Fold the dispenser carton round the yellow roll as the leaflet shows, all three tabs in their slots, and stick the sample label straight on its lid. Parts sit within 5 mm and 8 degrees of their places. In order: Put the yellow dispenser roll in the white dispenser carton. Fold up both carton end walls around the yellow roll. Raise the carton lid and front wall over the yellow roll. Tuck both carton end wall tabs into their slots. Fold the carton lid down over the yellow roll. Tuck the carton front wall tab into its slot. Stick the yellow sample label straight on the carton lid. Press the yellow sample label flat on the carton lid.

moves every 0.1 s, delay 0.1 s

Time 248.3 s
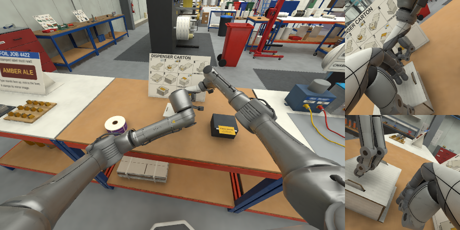C544 R519633413471594482405475521000t522547587i519552635m507547580r489544571e576583335 L516622384502598518490518402051t511496633i525428635m506428636r490444629e438608312

hold
R504491498502502501500 L498498499501502500500
R509482498504504501500 L497496498501504500500
R517473497506506502500 L497493497502506499500
R521470495507508503500 L495490497502508499500
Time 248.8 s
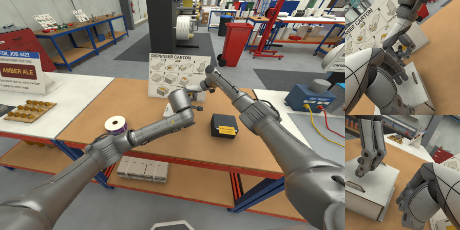C544 R521629413470594485406474523000t522547587i519552635m507547580r489544571e582584333 L515622384502598518487519403051t511496633i525428635m506428636r490444629e437608312

R523473492508510504500 L493490498502509499500
R523477490508512504500e544508476 L492490499502509499500
R524480486507513505500 L491491500502509498500
R525482483507513505500 L491491500502510498500
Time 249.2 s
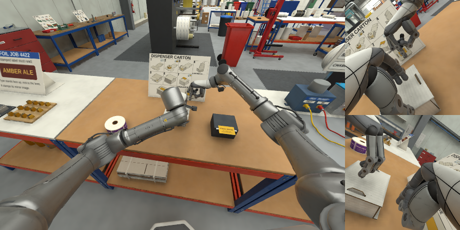C544 R530618411465594500412467533000t522547587i519552635m507547580r489544571e601588324 L513618384506598521475522406051t511496633i525428635m506428636r490444629e430607312

R524484480507514505500 L489492500502509499500
R523485479507514505500 L489492500503509499500
R521487476507514505500 L488493501503509499500
R519489475507514505500 L487494502502509499500
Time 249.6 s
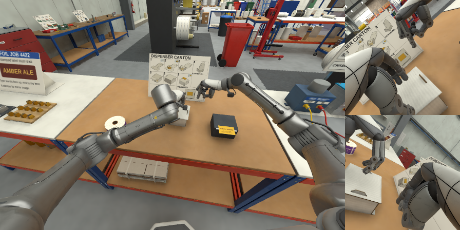C544 R540611404461590518422457546000t522547587i519552635m507547580r489544571e619592309 L509615384511597523463526411051t511496633i525428635m506428636r490444629e422606311

R518492474507514506500 L487495502502509498500
R517494473507513506500 L487496502502510498500
R516496471507513505500 L486496502502509499500
R514498470507513504500 L486497502502509499500
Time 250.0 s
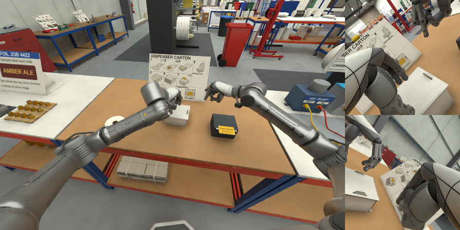C544 R548607395460585535436447556000t522547587i519552635m507547580r489544571e631597292 L505613386516596525451529418051t511496633i525428635m506428636r490444629e414604310

R513499466507513504500 L486498503502509498500
R512499462507512504500 L485499503502509498500
R510500459507512504500 L484499503502509498500
R509500456507512504500 L483498504502509498500
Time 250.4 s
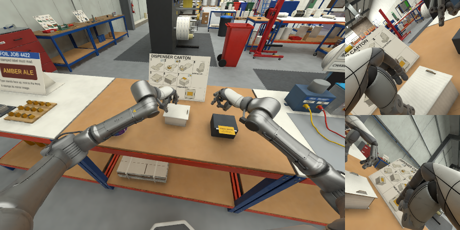C544 R555606381462578550451438560000t522547587i519552635m507547580r489544571e631612272 L499612388520595525441532426051t511496633i525428635m506428636r490444629e406602308

R507500454507513504500 L481498505501509498500
R505500454507513504500e460545444 L480499506501510498500
R505500456507513504500 L478500507501510498500
R506502459507513504500e464526446 L477500508501509498500e480481498
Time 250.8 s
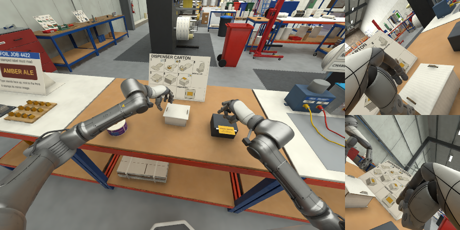C544 R558605363468570564466428561000t522547587i519552635m507547580r489544571e619631248 L492612390526593524432536436051t511496633i525428635m506428636r490444629e397597307

R506503464507512504500e481509448 L476500508501509498500
R506505467508512503500e482504449 L476499508502509498500
R505510470510511503500 L476499509502509497500
R504515473512511502500 L475500510501509497500
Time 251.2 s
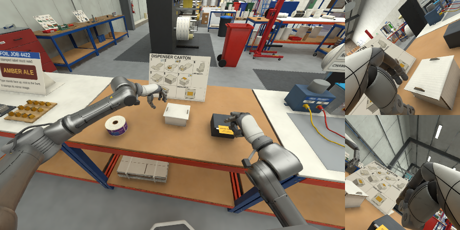C544 R562606348477561576481421558000t522547587i519552635m507547580r489544571e609637225 L483612394532592522425539446051t511495633i525428635m506428636r490444629e389589306

R504519477512511502500 L474499510501508498500
R504522481510510502500 L476499508501508499500
R503520485508508502500 L481499507501507499500
R503515489506506501500 L488499504500505499500
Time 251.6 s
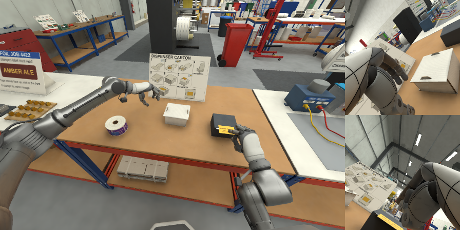C544 R564612339488547588492412546000t522547587i519552635m507547580r489544571e580642203 L473612398538591520420543457051t511495633i525428635m506428636r490444629e387585306

R502508494 L494499502500502500500
hold
hold
R500500499
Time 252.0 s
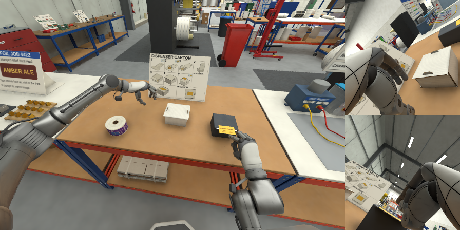C544 R565616336492542591495409542000t522547587i519552635m507547580r489544571e569641198 L469612400539590519419543461051t511495633i525428635m506428636r490444629e387585306

hold
hold
R501500500 L501499498
hold
R501500500
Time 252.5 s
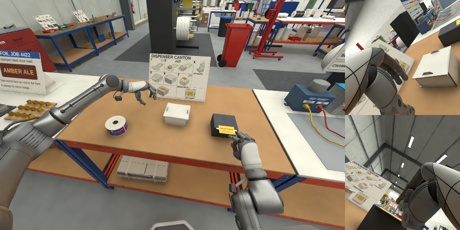C544 R565616336492542590495409542000t522547587i519552635m507547580r489544571e569641198 L469612399539590519419543461051t511495633i525428635m506428636r490444629e387585306

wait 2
L501499499
Rt500501507i499508502m500500503
Rt497495527i499527505m499500519
Rt491473544i502540504m498520542
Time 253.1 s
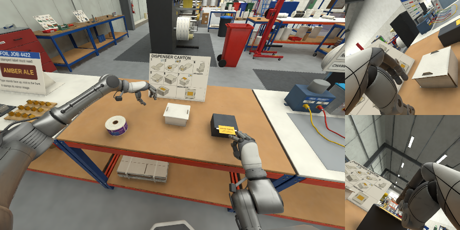C544 R565617336492542590495409542000t522548588i519553635m507547581r489544571e569641198 L470612399539590519419543461051t511495633i525428635m506428636r490444629e387585306

Rt488448539i504545500m499552549 L500499499
Rt490451521i506534496m501563534
Rt495469503i505522496m502547513
Rt498487498i504512497
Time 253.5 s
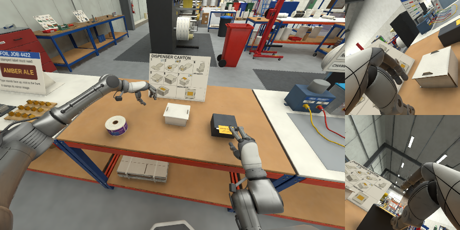C544 R565617336492542590495409542076t511503636i522600638m505591634r489544571e569641198 L469612399539590519419543461051t511495633i525428635m506428636r490444629e387585306

Rt499494498m500506499
Rt500500499i501503499m500499499
R501502500501500501500t501506500i500497500m500495500
R501505501502500501500t501509500i500492500m500491500
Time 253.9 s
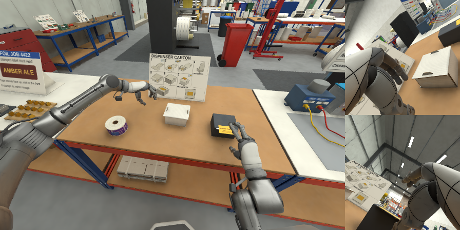C544 R565617336492542590495409542104t509491633i526612635m507612635r489544571e569641198 L469612399539590519419543461051t511495633i525428635m506428636r490444629e387585306

R502509502502501500500t502510500i500490500m500490500
R502511503503501500500t502510501i500490500m500489500
R502511504503501501500t502511500i500490500m500489500
R502510505503501501500t502511500i500490500m500489500
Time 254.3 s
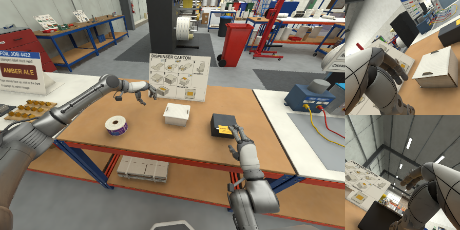C544 R566620338492539592496408539081t511503633i525601635m507600635r489544571e566642199 L469612399539590519419543461051t511495633i525428635m506428636r490444629e387585306

R502507506503501500500t502511500i500489500m500489500
R502505506503501500500t502510500i500489500m500489500
R502503507t502510500i500489500m500489500
R502502508501500500500t501509500i500489500m500489500
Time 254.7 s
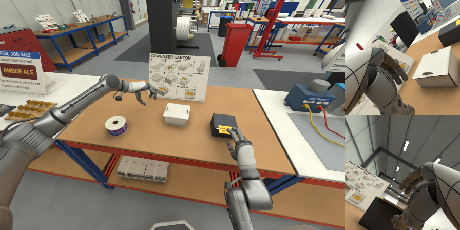C544 R567623340494535594497406535054t513516634i525587635m507586635r489544571e562643201 L470612399539590519419543461051t511495633i525428635m506428636r490444629e387585306

R503501510501501500500t501508500i500493500m500495500
R503501510t500501500i500495500m500495500
R502501510501501500500t500502500i500496500
R502500510t500498500i500499500m501500500
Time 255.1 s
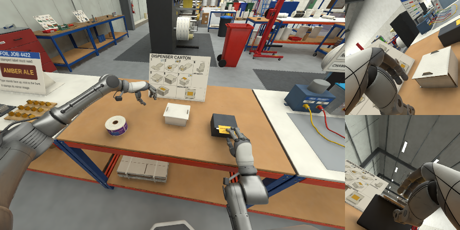C544 R567624345494533594497406533035t514526634i525577635m506577635r489544571e561645206 L469612399539590519419543461051t511495633i525428635m506428636r490444629e387585306

R501500508501500500500t500504499i500498499m500499499r500500499
R501500506501500500500t500499500i500499500m500499500r500500501
Rt500502500r500500501
R500499501t500503500i500499500m500499500r500500499
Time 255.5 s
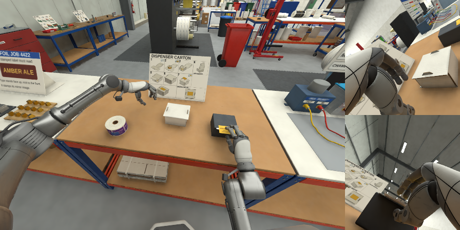C544 R568625349495532595497405532032t515526633i525574635m507575635r489544571e561647210 L469612399539590519419543461051t511495633i525428635m506428636r490444629e387585306

Rt501510499i500495499m500496499r500500497
Rt500500501i501500500m500500501r500500499
Rt499500500i500499500m500499500r500500501
Rt499497501i500501501m500500501
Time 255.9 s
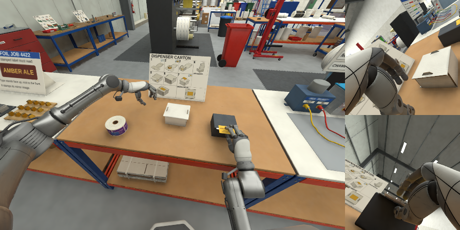C544 R568624349495532595497405532023t516532633i526571635m507572635r489544570e561647211 L470612399539590519419543461051t511495633i525428635m506428636r490444629e387585306

Rt500503500i500496500m500496500
Ri500496500m500495500
Rt501505500i500495500m500495500
Ri500496500m500495500
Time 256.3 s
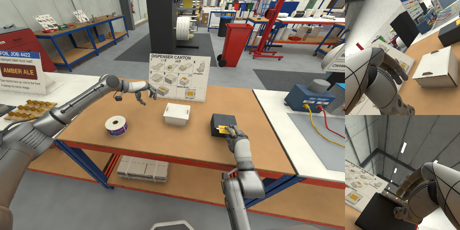C544 R568624349495532595497405532022t515531634i526569635m507569635r489544571e561647211 L469612399539590519419543461051t511495633i525428635m506428636r490444629e387585306

Rt501503500i500495500m500495500
Rt501503500i500495500m500495500
Rt501504500i500495500m500495500
Ri500495500m500495500
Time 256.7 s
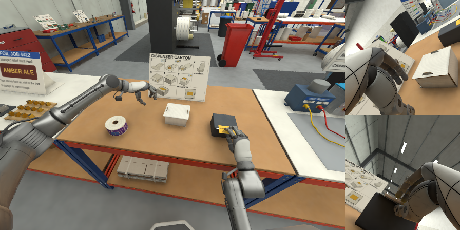C544 R568624349495532595497405532012t516535634i526564635m507563635r489544571e561647210 L469612399539590519419543461051t511495633i525428635m506428636r490444629e387585306

Rt501504500i500495500m500495500
Ri500495500m500495500
Rt501504501i500495500m500496500
Rm500499500
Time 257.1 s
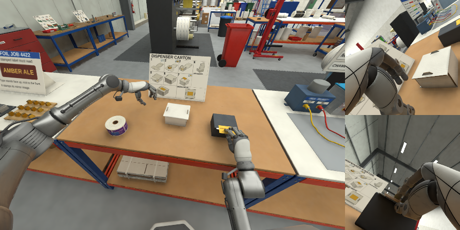C544 R568624349495532595497405532002t517539634i526558636m507558636r489544571e561647210 L470612399539590519419543461051t511495633i525428635m506428636r490444629e387585306

Rt501504500i500499499m500500499
Rt500503499i499497499m500497499
Rt501508497i498494498m500494497r500500499
Rt501512495i497491497m499492496r500500497
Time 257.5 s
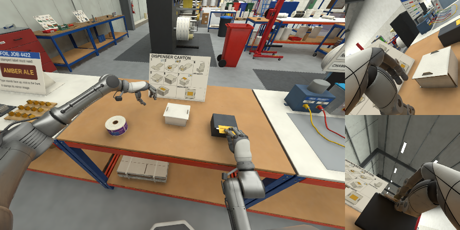C544 R568624349495532595497405532000t517542635i526557636m507557636r489544571e561647211 L469612399539590519419543461051t511495633i525428635m506428636r490444629e387585306

Rt501515495i497490497m499492496
Rt501514495r500500497
R500500499t501514495r500500497
Rt501513495r500500497
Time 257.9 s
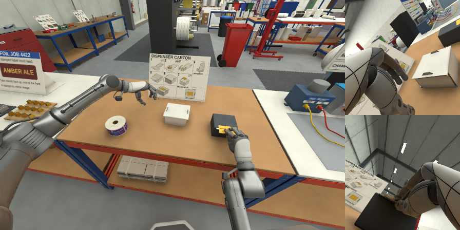C544 R568624349495532595497405532000t517543634i526556636m507555635r489544568e561647211 L470612399539590519419543461051t511495633i525428635m506428636r490444629e387585306

R500499500499500500500t501513495r500500497
R500497500498500500500t501513495r500501497
R500497500497500500500t501514495r500501497
R500496499t501514495r500501497
